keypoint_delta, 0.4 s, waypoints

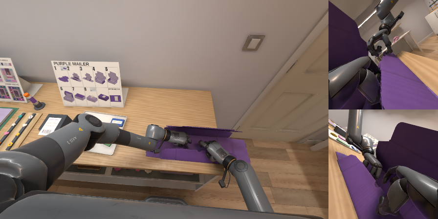R 209 720 266, -25 88 40, -46 -47 75, 21, tips 17 22 105, 26 74 109, 6 44 75, -13 40 66. L 127 770 307, 48 88 -3, -88 48 5, 0, tips 23 -44 81, 24 -49 124, 6 -44 75, -13 -40 67. Base. Camera 1604, 0 81 59, 100 0 0

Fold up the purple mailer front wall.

R502504504502502497498498503t499499502i500500500m500500500r500500500 L499506498499500499499501499t500499500i500499500m500500500r500500500 B500500500
